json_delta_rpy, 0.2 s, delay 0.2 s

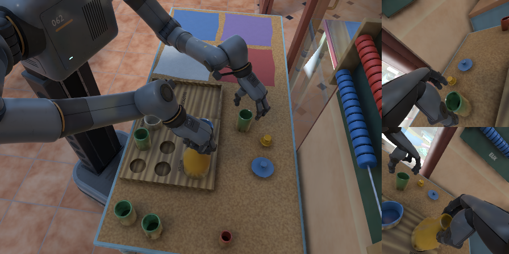R 533 -61 168, -1 -1 -100, 97 24 -1, 33, tips 17 21 123, 26 72 125, 6 70 124, -13 42 57. L 598 192 111, -1 0 -100, -99 14 1, 71, tips 17 -3 124, 28 -91 125, 6 -90 124, -13 -40 66. Base. Camera 719 -433 836, -29 51 -81, 87 49 0

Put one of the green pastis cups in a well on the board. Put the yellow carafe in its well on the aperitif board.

{"right": {"position": {"x": 0.6, "y": 0.3, "z": -1.6}, "grip": 0.19}, "left": {"grip": 0.75}}
